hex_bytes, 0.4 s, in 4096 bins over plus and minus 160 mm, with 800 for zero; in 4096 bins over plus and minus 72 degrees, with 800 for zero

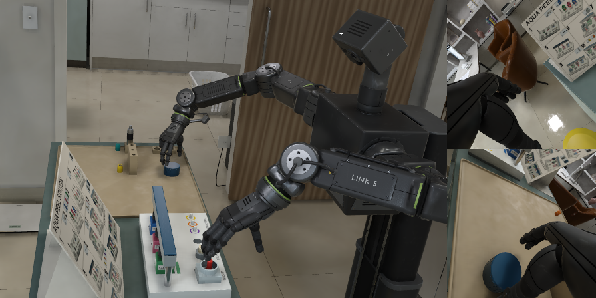R -88 773 1697, 0 100 0, -46 0 -89, 78, tips 13 -6 105, 20 85 105, 6 84 106, -8 33 56, -18 33 50. L 77 546 837, 0 100 0, 98 0 22, 81, tips 13 10 103, 18 -89 104, 3 -90 105, -11 -90 102, -24 -88 86. Base. Camera 836, 4 39 92, 99 -11 0

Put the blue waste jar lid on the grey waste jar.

81181B7FE800800800085800800800800800800800800800800800800800800800800800800800800800000800800800800800800800800800800800800800800800800800800
